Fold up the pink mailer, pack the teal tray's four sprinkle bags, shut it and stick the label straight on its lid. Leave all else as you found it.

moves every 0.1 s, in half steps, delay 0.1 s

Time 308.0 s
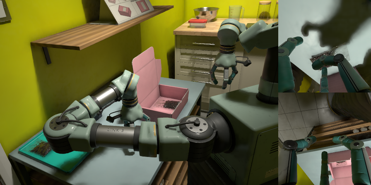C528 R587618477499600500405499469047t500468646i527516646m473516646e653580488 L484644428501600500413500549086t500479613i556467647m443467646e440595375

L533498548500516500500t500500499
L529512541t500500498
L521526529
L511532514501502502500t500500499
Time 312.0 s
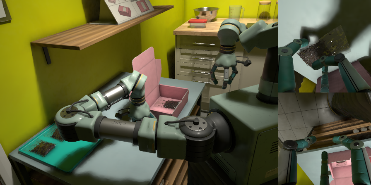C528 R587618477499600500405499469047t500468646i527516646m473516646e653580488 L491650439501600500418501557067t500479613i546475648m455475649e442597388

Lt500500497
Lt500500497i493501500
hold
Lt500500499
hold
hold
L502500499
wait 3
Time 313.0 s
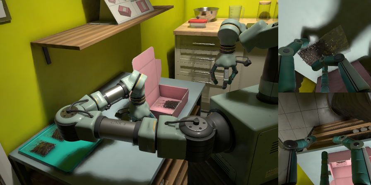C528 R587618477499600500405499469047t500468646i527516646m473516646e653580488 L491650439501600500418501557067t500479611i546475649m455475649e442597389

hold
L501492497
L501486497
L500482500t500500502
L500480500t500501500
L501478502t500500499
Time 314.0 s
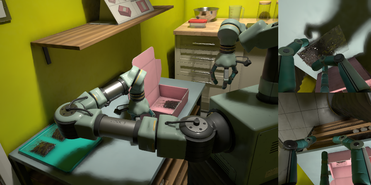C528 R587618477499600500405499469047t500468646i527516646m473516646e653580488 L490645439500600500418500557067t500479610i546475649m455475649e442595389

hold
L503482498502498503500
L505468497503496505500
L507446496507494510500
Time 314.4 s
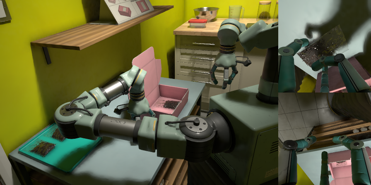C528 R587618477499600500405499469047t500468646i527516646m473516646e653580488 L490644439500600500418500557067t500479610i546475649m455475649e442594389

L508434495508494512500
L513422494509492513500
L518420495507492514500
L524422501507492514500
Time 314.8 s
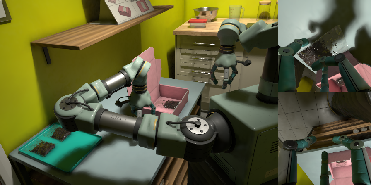C528 R587618477499600500405499469047t500468646i527516646m473516646e653580488 L491634438493600505416492553067t500479610i546475649m455475649e443588391

L525428505507492514500
L524440508508494512500
L519454507505494508500
L512472504503496505500
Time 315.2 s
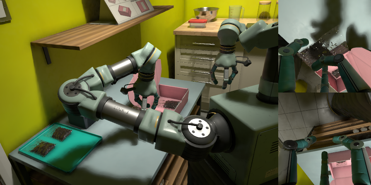C528 R587618477499600500405499469047t500468646i527516646m473516646e653580488 L495621439484598509415482549067t500479610i546475649m455475649e447578396

hold
hold
hold
hold
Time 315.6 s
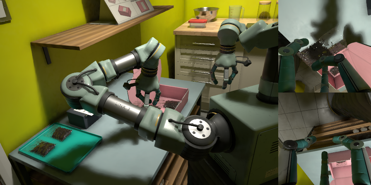C528 R587618477499600500405499469047t500468646i527516646m473516646e653580488 L496618440482598510414480547067t500479610i546475649m455475649e449575398

hold
L510498512
L520498530
L534498552
L544498567
L545498573
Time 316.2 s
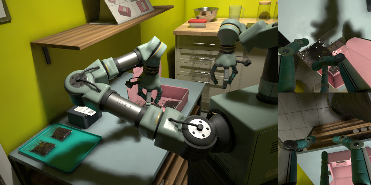C528 R587618477499600500405499469047t500468646i527516646m473516646e653580488 L499618445482598510414480547067t500479610i546475649m455475649e451574403

L544496574
L540498569
L540502565
L537506560
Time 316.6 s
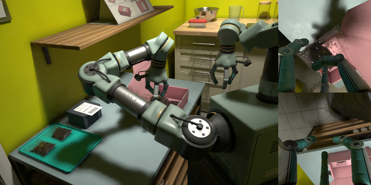C528 R587618477499600500405499469047t500468646i527516646m473516646e653580488 L507618460482598509414480547067t500479610i545475649m455475649e461572419

L532514556
L530534554t500500501
L528556551
L522570538t500500501
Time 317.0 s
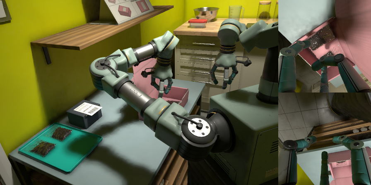C528 R587618477499600500405499469047t500468646i527516646m473516646e653580488 L513621469482598509414480547059t500479610i540476649m461476649e466574425

L513576523t500500501
L505578511t500500501
L501578504t500500502
L500568500
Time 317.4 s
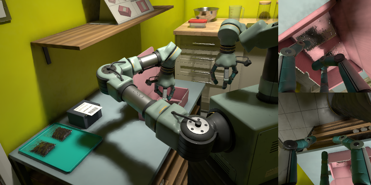C528 R587618477499600500405499469047t500468646i527516646m473516646e653580488 L515635475482598509414480547059t500479612i539476649m461476649e468583431

L499554496t500500502
L499530496
Lt500500498
L497514499i500498501
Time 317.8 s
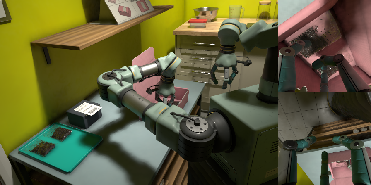C528 R587618476499600500405499469047t500468646i527516646m473516646e653580488 L516644475482598509414480547058t500479614i539479648m461476649e468589432

hold
Lt500500499
L497510499504502499500
L496502498511502498500
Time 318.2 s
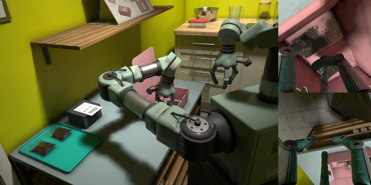C528 R587618477499600500405499469047t500468646i527516646m473516646e653580488 L516644475482598508414481547058t500479612i539479647m461476649e468589432

L496494498516500495500i500499501
L497494499516500495500t500500501i500499501
L499496503
L502498511506500498500t500500501
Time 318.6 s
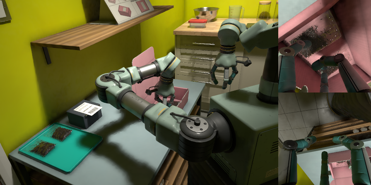C528 R587618477499600500405499469047t500468646i527516646m473516646e653580488 L515643475485598513414480546059t500478611i540478648m461476649e466590430

L504498517504500499500t500500501
L506500524t500500502i499500501
L509500528t500500502i499499501
L506500520t500500501
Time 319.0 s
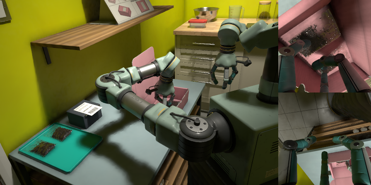C528 R587618477499600500405499469047t500468646i527516646m473516646e653580488 L516643478486598515414480546060t500479614i542478648m461476649e467590431

Lt500500498i498499501
Li499499500
hold
L500502500t500500499i499499501
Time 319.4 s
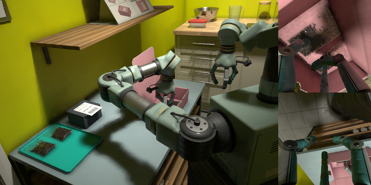C528 R587618477499600500405499469047t500468646i527516646m473516646e653580488 L517643480485598515414480546061t500478612i543477648m461476649e468590432

L500498500i499499501
L501480497498500501500
L498458494497500502500i499499501
L498428487493500504500i500499500
L496410476492500505500t500500501
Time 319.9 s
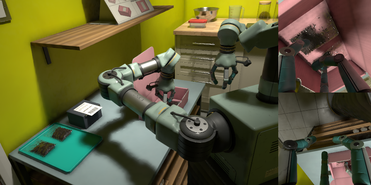C528 R587618477499600500405499469047t500468646i527516646m473516646e653580488 L516639480485598513414480547061t500478612i543476649m461476649e468588432

L486408452
L470422429497500502500t500500501
L457450411t500500502
L449478404
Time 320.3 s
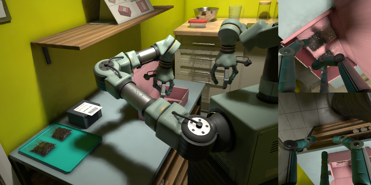C528 R587618477499600500405499469047t500468646i527516646m473516646e653580488 L513624471482598510414480547062t500478613i543476649m461476649e467576428

L446494402
L442498400t500500498
L441496398t500501498
L440496401
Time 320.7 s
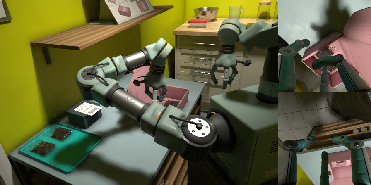C528 R587618477499600500405499469047t500468646i527516646m473516646e653580488 L503623453482598511414480547062t500478613i543476649m461476649e456576413

L441498405497500499500t500500498
L439500413496500498500
L426504424497500495500t500500499
L409508433496500493500
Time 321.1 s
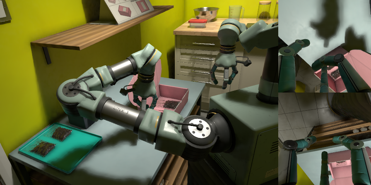C528 R587618477499600500405499469047t500468646i527516646m473516646e653580488 L490623435484598509414481548061t500479611i543476649m461476649e445579389

L394510443496500493500t500500501
L386512450496500493500
L384518461496500493500t500500501
L383522471496500493500t500500502
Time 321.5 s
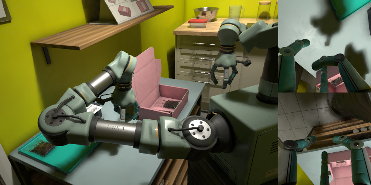C528 R587618476499600500405499469047t500468646i527516646m473516646e653580488 L472625427489599507413486548062t500479612i543476649m461476649e441585370

L386522486494500494500
L392518499495500496500t500500502
L396514513495500496500
L400510522498500497500t500500498
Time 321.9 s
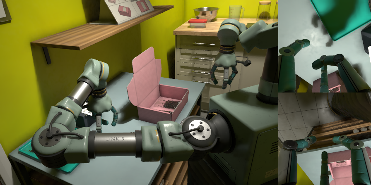C528 R587618477499600500405499469047t500468646i527516646m473516646e653580488 L452629425494600504413492548061t500479614i543476649m461476649e440591357

L400510529498500497500
L399512535498500497500
L397512541498500497500t500500498
L398512545498500497500t500500499
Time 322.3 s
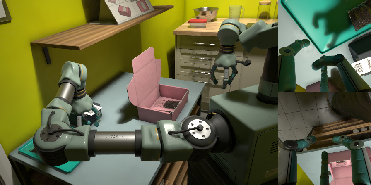C528 R587618477499600500405499469047t500468646i527516646m473516646e653580488 L433632430497600502413497548061t500479612i543476649m461476649e440592360

L396514546
L395518547499500498500
L397522548499500498500t500500501
L402524547
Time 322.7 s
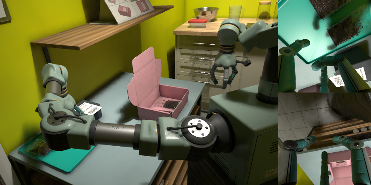C528 R587618477499600500405499469047t500468646i527516646m473516646e653580488 L411636439501600500413501548062t500479611i543476649m461476649e440589376

L421520540t500500501
L446514530t500500502
L473506517499500503500
Lt500500502
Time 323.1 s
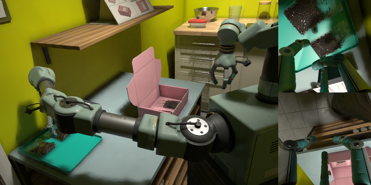C528 R587618477500600500405499469047t500468646i527516646m473516646e653580488 L399640445501600500413501548062t500479613i543476649m461476649e443589390

hold
Lt500500498
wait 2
Lt500500499
Li505496498m492497498
